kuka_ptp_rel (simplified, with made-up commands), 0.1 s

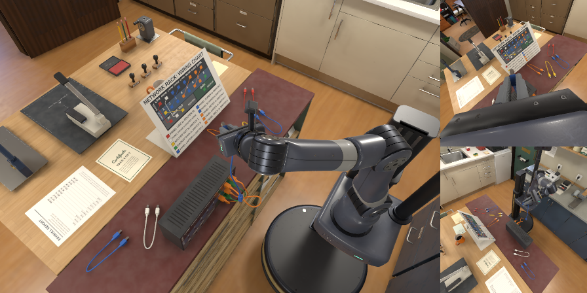R joints 39 24 44 126 -96 67, 309 -437 1367, -41 -70 -58, -86 51 0, 13. Torso joints 494. Base. Camera 735 -166 2005, -48 -33 -82, -57 82 0

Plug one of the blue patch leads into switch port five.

PTP_REL {A1 -0.99, A2 -0.65, A3 0.96, A4 -0.28, A5 -0.35, A6 -0.23}
GRIP(0.0)
